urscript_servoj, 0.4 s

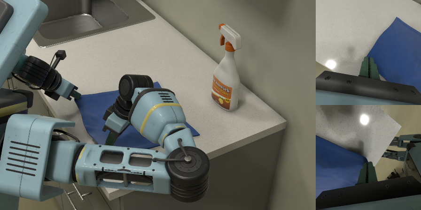R joints 80 91 -44 134 117 -88 -37, 301 -321 44, -17 35 -92, -97 10 22, 3. L joints 130 0 -99 101 -122 72 -95, 496 -141 46, 59 -27 -76, -43 -90 -1, 4. Torso joints 378. Camera -677 -712 1007, 76 19 -61, 26 -97 1
servoj([1.4032, 1.5835, -0.7622, 2.3464, 2.0479, -1.5311, -0.6516]) # right
rq_move(248) # right
servoj([2.2711, -0.0083, -1.7283, 1.7673, -2.1318, 1.2559, -1.6581]) # left
rq_move(246) # left
set_torso([0.378])

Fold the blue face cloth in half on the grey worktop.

servoj([1.4743, 1.3092, -0.8229, 2.3595, 2.1152, -1.6533, -0.3504]) # right
servoj([2.2937, 0.1742, -1.7414, 2.0406, -2.1604, 1.3182, -1.5530]) # left
rq_move(241) # left
